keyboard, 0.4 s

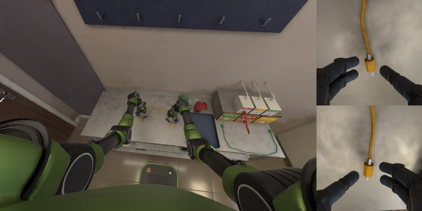R 129 890 418, 7 99 -15, 100 -7 3, 32, tips 0 -25 146, 12 24 147, -12 24 147. L -158 891 469, -12 99 -11, 91 6 -42, 32, tips 0 25 145, 12 -24 147, -12 -24 146. Base. Camera 950, 0 83 55, 100 0 0

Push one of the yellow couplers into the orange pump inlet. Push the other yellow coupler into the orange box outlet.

R> f22 s7 q1 L> a3 f22 s8 q2 x1
